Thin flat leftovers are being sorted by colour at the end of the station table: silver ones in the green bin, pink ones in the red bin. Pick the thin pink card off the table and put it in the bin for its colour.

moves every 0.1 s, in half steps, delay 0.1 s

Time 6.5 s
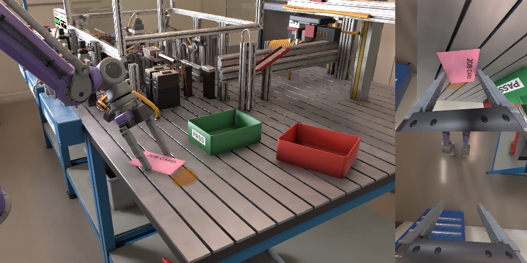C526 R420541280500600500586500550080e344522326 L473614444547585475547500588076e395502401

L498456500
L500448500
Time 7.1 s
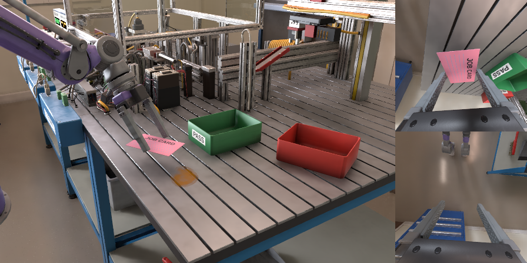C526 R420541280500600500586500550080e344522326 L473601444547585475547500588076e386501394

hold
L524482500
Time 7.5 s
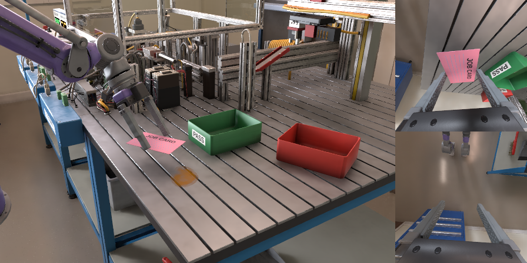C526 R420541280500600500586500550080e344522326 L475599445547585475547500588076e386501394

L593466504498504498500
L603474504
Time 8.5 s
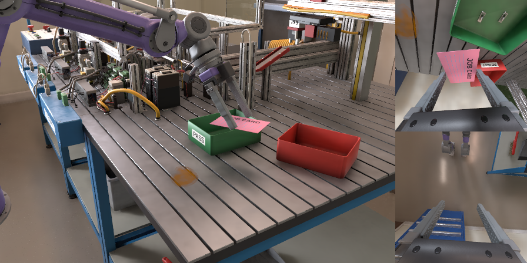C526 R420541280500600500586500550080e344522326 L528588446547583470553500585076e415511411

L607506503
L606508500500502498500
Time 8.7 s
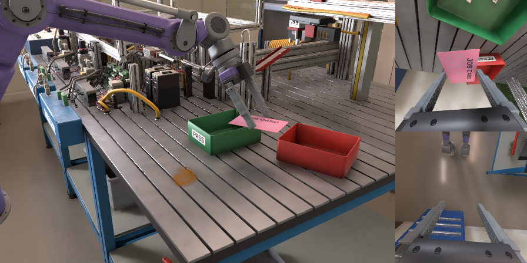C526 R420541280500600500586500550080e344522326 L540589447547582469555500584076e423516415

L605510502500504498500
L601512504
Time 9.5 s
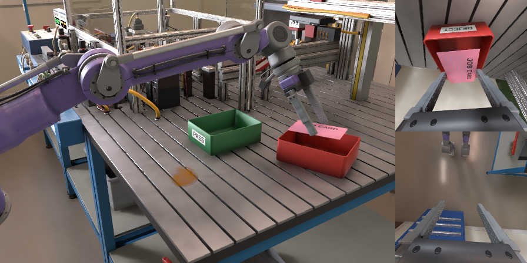C526 R420541280500600500586500550080e344522326 L574594448547582467557501582076e449554429

L500498500500500498500
hold
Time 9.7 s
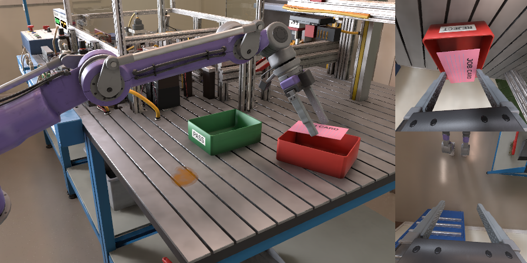C526 R420541280500600500586500550080e344522326 L574594448547582467557500582076e449554429

hold
L500518500
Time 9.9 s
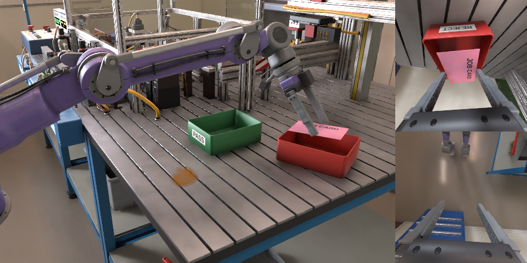C526 R420541280500600500586500550080e344522326 L574594448548581467557500582076e449553429

L502536500500498500500
L502550498
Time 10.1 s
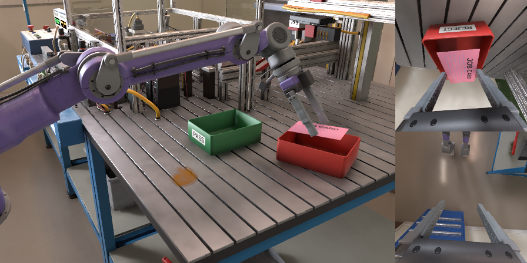C526 R420541280500600500586500550080e344522326 L574595448548581467557500582076e449553429

L500554500
L498550500
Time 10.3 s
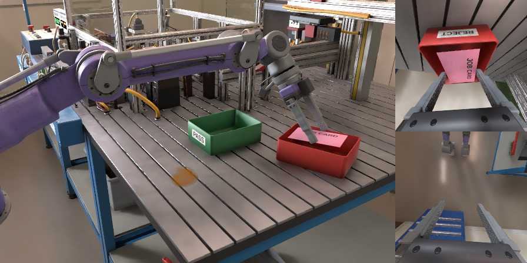C526 R420541280500600500586500550080e344522326 L575601448548581468556500583076e448552428

L500542500
L500534500
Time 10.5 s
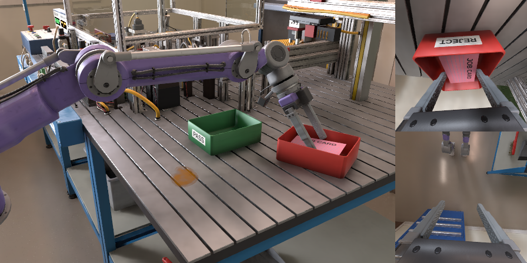C526 R420541280500600500586500550080e344522326 L575606448548581468556500583076e448551427

L500524502
L500512502
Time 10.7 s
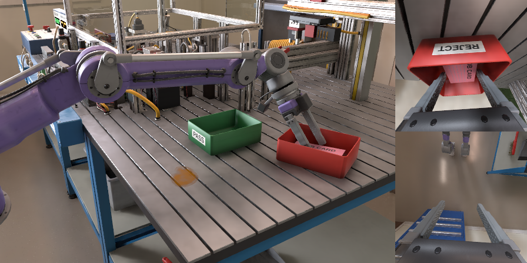C526 R420541280500600500586500550080e344522326 L575610448548581468556500583076e449552427

hold
hold
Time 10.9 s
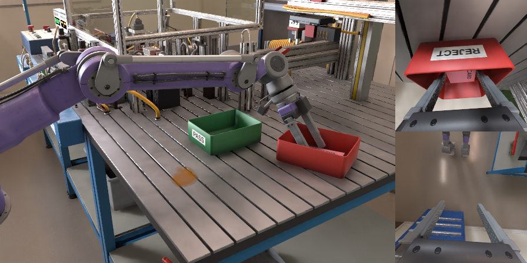C526 R420541280500600500586500550080e344522326 L575611448548581468556500583076e449552427

hold
L500500500500500500505
hold
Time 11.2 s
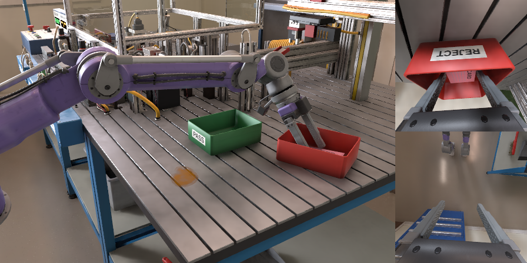C526 R420541280500600500586500550080e344522326 L575612448548581468556500583076e449553427

hold
hold
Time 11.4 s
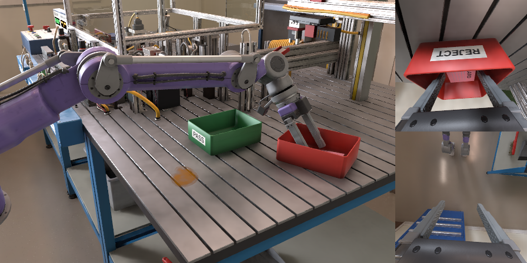C526 R420541280500600500586500550080e344522326 L575612448548581468556500583080e449553427

L498488500
L496468501
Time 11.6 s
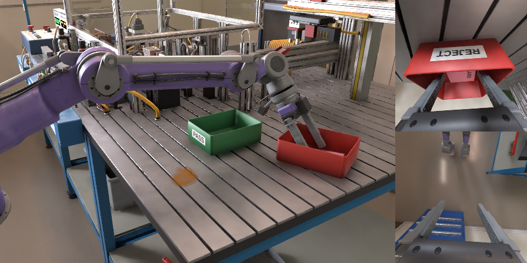C526 R420541280500600500586500550080e344522326 L575611448548581468556500583080e449553427

L491444503
L487426504
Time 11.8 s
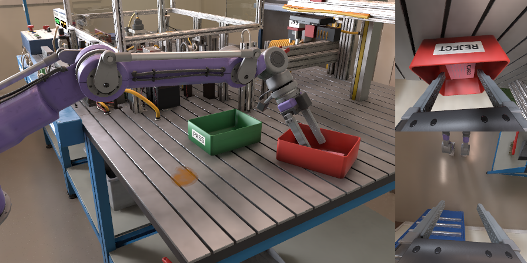C526 R420541280500600500586500550080e344522326 L574607448548581468556500583080e448551427

L482414501
L474410495
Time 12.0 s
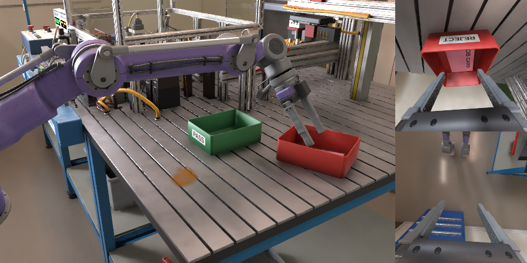C526 R420541280500600500586500550080e344522326 L572599449548582468556500583080e447549427

L463414489
L450428485
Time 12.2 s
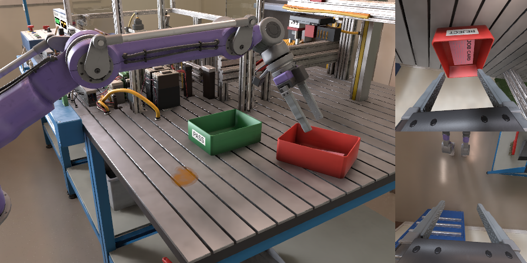C526 R420541280500600500586500550080e344522326 L569589448548582468556500583080e445544426

L447446480
L449462479
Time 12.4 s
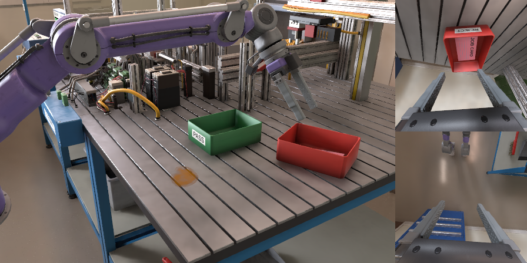C526 R420541280500600500586500550080e344522326 L564582446548581468556500583080e440536424

L462478483
L481492491
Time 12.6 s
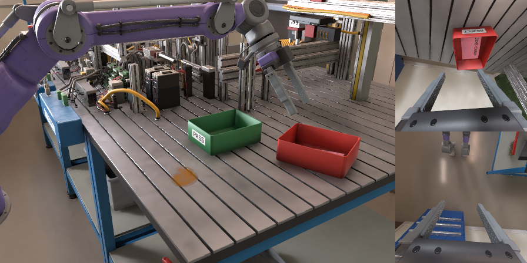C526 R420541280500600500586500550080e344522326 L559578444549581468556500583080e435528420

hold
hold
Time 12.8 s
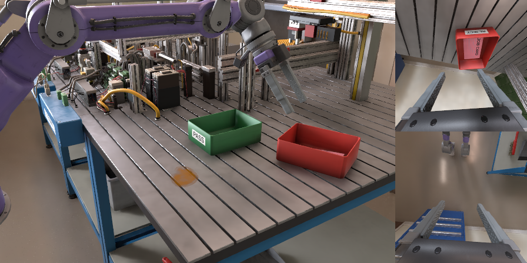C526 R420541280500600500586500550080e344522326 L557578443549581468556500583080e433525419

hold
hold
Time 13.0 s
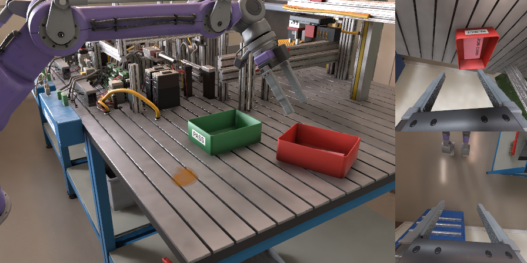C526 R420541280500600500586500550080e344522326 L557578443548581468556500583080e433526419

hold
hold
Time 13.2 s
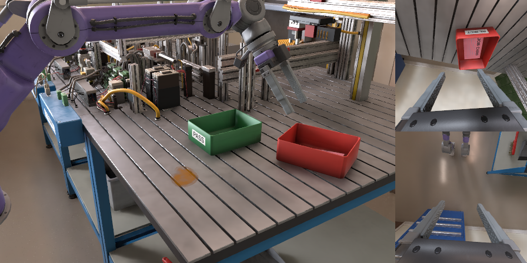C526 R420541280500600500586500550080e344522326 L557578443548581468556500583080e433526419

hold
hold
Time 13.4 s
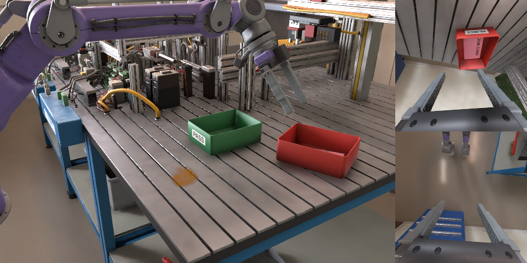C526 R420541280500600500586500550080e344522326 L557578443548581468556500583080e433526419

hold
hold
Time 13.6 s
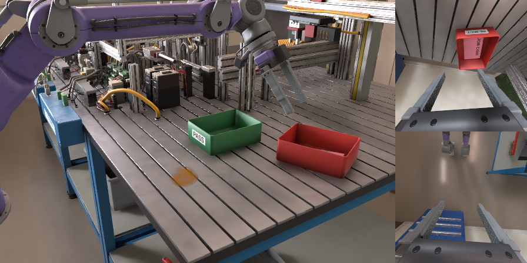C526 R420541280500600500586500550080e344522326 L557578443548581468556500583080e433526419

done
